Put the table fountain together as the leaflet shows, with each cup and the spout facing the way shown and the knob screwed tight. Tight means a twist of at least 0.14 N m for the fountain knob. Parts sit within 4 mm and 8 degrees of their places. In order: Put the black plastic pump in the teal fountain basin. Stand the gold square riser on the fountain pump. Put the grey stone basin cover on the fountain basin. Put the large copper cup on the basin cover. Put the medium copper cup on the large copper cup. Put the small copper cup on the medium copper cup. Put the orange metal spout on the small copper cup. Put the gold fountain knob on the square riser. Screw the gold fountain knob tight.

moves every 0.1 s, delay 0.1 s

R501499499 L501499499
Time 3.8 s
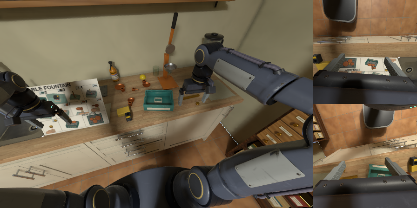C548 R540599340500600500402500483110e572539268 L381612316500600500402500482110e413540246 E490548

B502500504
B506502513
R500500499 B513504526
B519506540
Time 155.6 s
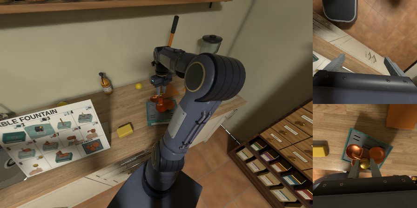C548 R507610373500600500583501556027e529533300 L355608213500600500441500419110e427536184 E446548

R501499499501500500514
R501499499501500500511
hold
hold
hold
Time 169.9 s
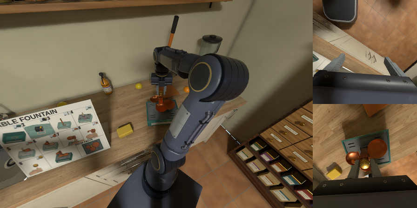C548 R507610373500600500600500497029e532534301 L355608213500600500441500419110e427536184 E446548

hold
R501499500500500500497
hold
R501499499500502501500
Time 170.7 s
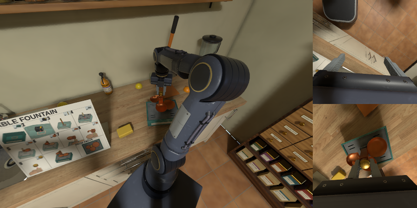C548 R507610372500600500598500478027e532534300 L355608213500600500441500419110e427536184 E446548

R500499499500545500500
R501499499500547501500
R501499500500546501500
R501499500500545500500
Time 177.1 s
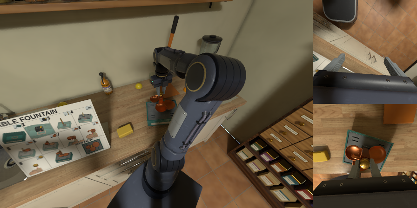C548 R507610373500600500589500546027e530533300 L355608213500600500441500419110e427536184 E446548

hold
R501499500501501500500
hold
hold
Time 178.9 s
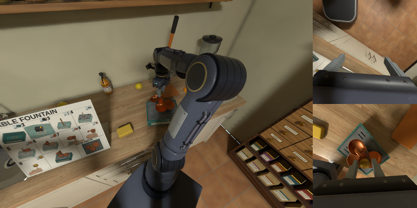C548 R507611373500600500546500589038e530533300 L355608213500600500441500419110e427536184 E446548

R501500499500462500500
R501500499500470501500
R500499499500480501500
R501499499500492500500
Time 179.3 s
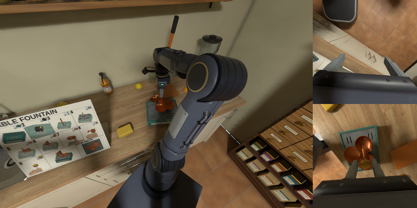C548 R507611373500600500493500600038e530533300 L355608213500600500441500419110e427536184 E446548

hold
hold
R500500499500500500500
hold
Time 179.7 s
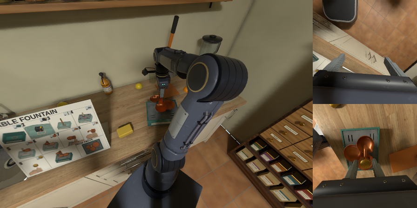C548 R507610372500600500486500599038e530533300 L355608213500600500441500419110e427536184 E446548

R501499500500500500496
R501499500
hold
R501500499500500500496
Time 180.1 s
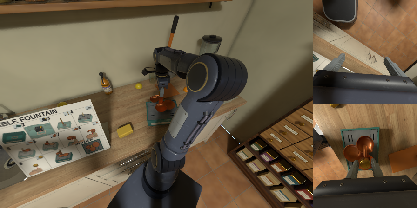C548 R506610373500600500486500599034e530533300 L355608213500600500441500419110e427536184 E446548

hold
R501500499500500500496
hold
R501499499500500500496
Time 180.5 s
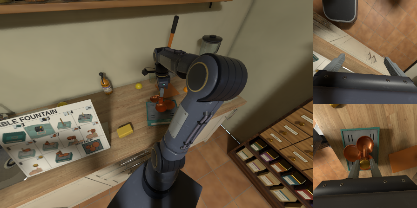C548 R506611372500600500486500599027e530533300 L355608213500600500441500419110e427536184 E446548

hold
R501499499500500500496
hold
R501499500500502500500
R501500500500503500500
R501500500500504500500
hold
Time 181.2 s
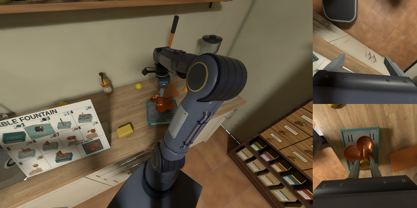C548 R506611373500600500488501599027e530533300 L355608213500600500441500419110e427536184 E446548

R501500499501502500500
hold
R500500499500501500500
hold
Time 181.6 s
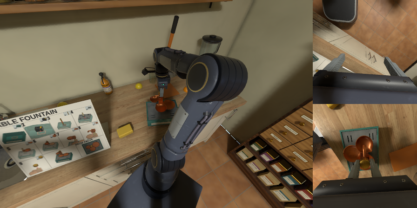C548 R507611373500600500490500600027e530533300 L355608213500600500441500419110e427536184 E446548

hold
R501500499500502501500
R501500499500504501500
R501500500500504500500
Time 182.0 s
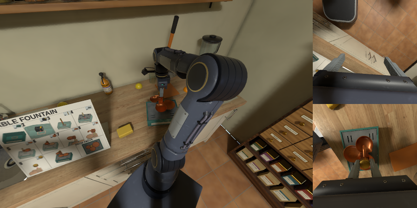C548 R506611373500600500491500600027e530533300 L355608213500600500441500419110e427536184 E446548

R501500500500504500500
R501500499500504500500
R501500499500504500500
R500500499500504500500
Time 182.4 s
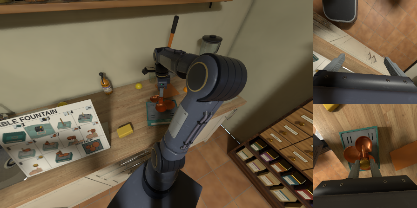C548 R506611373500600500497500600027e530533300 L355608213500600500441500419110e427536184 E446548

R500500500500504500500
hold
R501500500
hold
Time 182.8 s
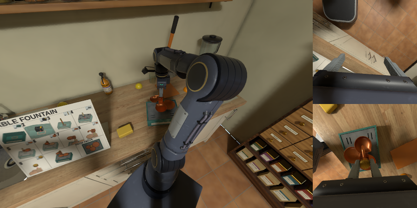C548 R506611373500600500501500600027e530533301 L355608213500600500441500419110e427536184 E446548

hold
R501500499500502500500
R501500499500504500500
R501500499500505500500
R501500499500504500500
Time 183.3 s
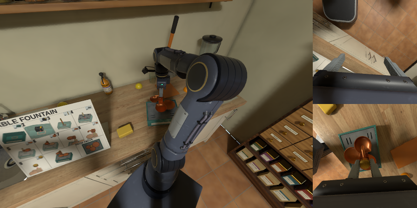C548 R506611373500600500504500600027e530533300 L355608213500600500441500419110e427536184 E446548

hold
hold
R501500500500502500500
R501500500500504500500
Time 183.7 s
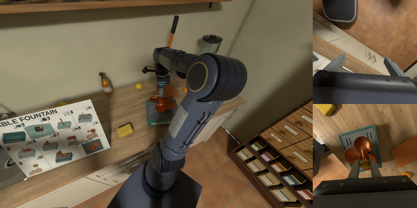C548 R506611372500600500507500600027e530533300 L355608213500600500441500419110e427536184 E446548

R501500500501504500500
R501500499501504500500
hold
hold
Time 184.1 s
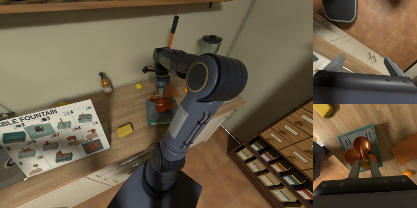C548 R507611373500600500512500599027e530533300 L355608213500600500441500419110e427536184 E446548

hold
hold
R501500500
R501501500
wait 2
R501501500500500500492
hold
R501501500500502500500
R501501500500504500500
R501501500500506500500
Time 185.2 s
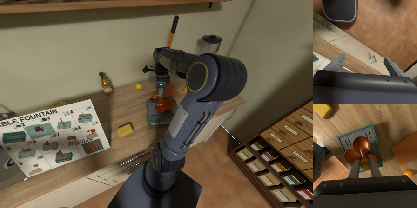C548 R507611373500600500513500599027e530533300 L355608213500600500441500419110e427536184 E446548

R501500500500508501500
R501500500500511501500
R501500500500513500500
R501500500500514500500
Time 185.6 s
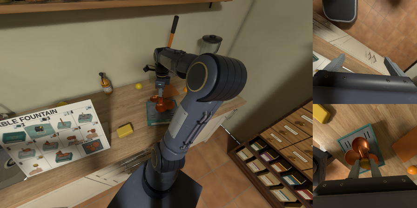C548 R507611373499600500525501597027e530533300 L355608213500600500441500419110e427536184 E446548

R500500500500513500500
R500500500501511500500
R501500500501509500500
R501500499500507500500
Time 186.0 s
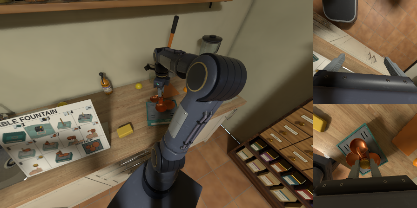C548 R506611373500600500541500591027e530533300 L355608213500600500441500419110e427536184 E446548

R502500499500505500500
R501500499500503500500
hold
R501500500
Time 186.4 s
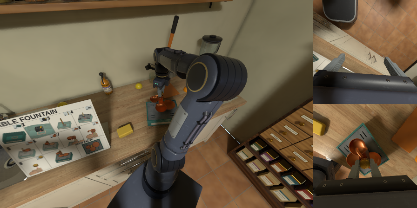C548 R507611373500600500546500589027e530533300 L355608213500600500441500419110e427536184 E446548

hold
R501500500500501500500
R501500500500502500500
hold
R501500500500503500500
hold
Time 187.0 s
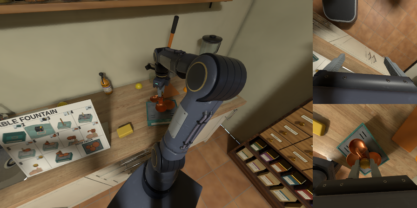C548 R507611373500600500547500588027e530533300 L355608213500600500441500419110e427536184 E446548

R501500499501503500500
R502500499501503500500
hold
hold
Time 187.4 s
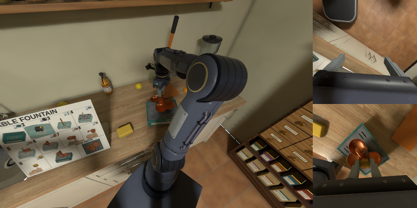C548 R507611372500600500550500587027e530533300 L355608213500600500441500419110e427536184 E446548

R501500500500501500523
hold
hold
hold
hold
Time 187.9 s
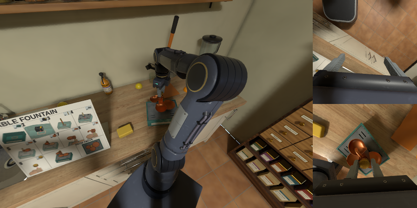C548 R507611373500600500551500586040e530533300 L355608213500600500441500419110e427536184 E446548

R501500499
R501499499
R501497499
R501493499e497499498
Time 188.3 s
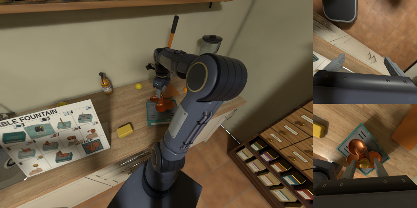C548 R507611373500600500551500586050e530533300 L355608213500600500441500419110e427536184 E446548

R501490499
R501486499
R501483499
R502479498
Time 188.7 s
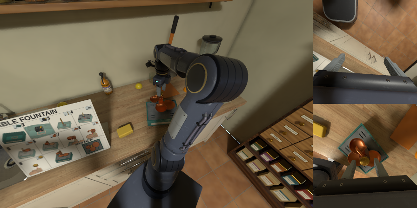C548 R507606372500600500551500586050e530533299 L355608213500600500441500419110e427536184 E446548

R504476495
R506475492
R509474489
R511473486
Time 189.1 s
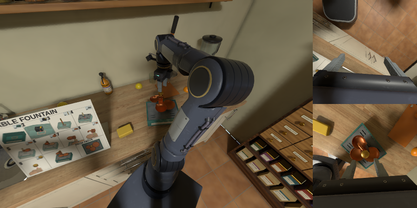C548 R509596370500600500551500586050e530532295 L355608213500600500441500419110e427536184 E446548

R512473485
R512476486
R511481489
R508486491
